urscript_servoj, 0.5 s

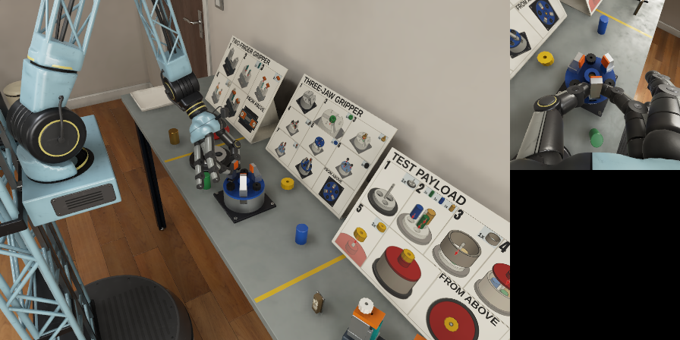R joints -20 24 -5 144 97 -43 65, 492 -83 116, 25 -66 -71, -89 -45 10, 11, tips 0 -19 175, 30 95 177, 0 16 177, -30 108 170. Torso joints 537. Camera 153 -910 784, 36 71 -61, 89 -45 0
servoj([-0.3546, 0.4209, -0.0947, 2.5210, 1.6950, -0.7489, 1.1306])
rq_move(237)
set_thumb([0.000, -0.019, 0.175])
set_index([0.030, 0.095, 0.177])
set_middle([0.000, 0.016, 0.177])
set_ring([-0.030, 0.108, 0.170])
set_torso([0.537])

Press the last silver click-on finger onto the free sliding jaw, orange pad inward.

servoj([-0.3523, 0.3948, -0.0930, 2.5222, 1.7197, -0.7548, 1.0943])
rq_move(254)
set_thumb([0.000, 0.009, 0.160])
set_index([0.030, 0.095, 0.176])
set_middle([0.000, -0.027, 0.152])
